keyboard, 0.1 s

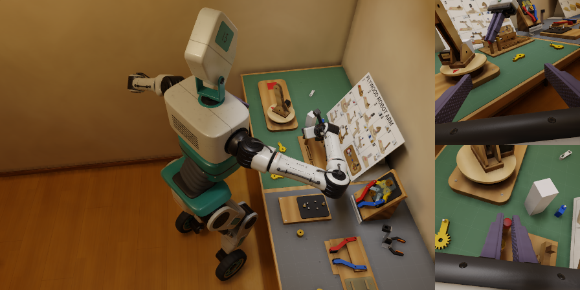R 355 1335 1163, -18 72 67, 97 0 25, 14. L 45 1327 1272, 84 18 -51, -51 0 -86, 128. Base. Camera 1407, -4 77 63, 100 5 0

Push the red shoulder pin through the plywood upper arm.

R> r1 x14
